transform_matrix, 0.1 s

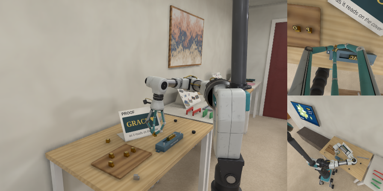R 375 -260 97, 10 -1 -100, -69 -72 -6, 16, tips 0 -12 197, 14 6 198, -14 6 198. Base. Camera 160 769 544, 26 -94 -21, -96 -26 0
matrix: 0.716 -0.692 0.097 0.375 -0.694 -0.720 -0.009 -0.260 0.076 -0.060 -0.995 0.097; gripper: 0.016; thumb: 0.000 -0.012 0.197; index: 0.014 0.006 0.198; middle: -0.014 0.006 0.198
base: 0.000 0.000 0.000

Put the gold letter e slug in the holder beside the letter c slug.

matrix: 0.890 -0.456 0.011 0.320 -0.456 -0.890 -0.002 -0.294 0.010 -0.003 -1.000 0.089; gripper: 0.001; index: 0.008 0.004 0.196; middle: -0.007 0.004 0.196
